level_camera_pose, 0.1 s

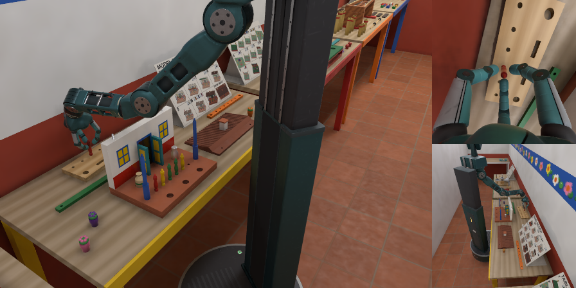R -479 695 1135, 8 97 23, 73 10 -67, 24, tips 0 -20 152, 18 10 152, -18 10 153. Base. Camera 774, 0 53 85, 100 0 0
R380674534508597523573510433024t500500500i500500500m500500500 B500500500

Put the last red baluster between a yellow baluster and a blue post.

R380674534508597523573510433022t500501499i498499499m503498499
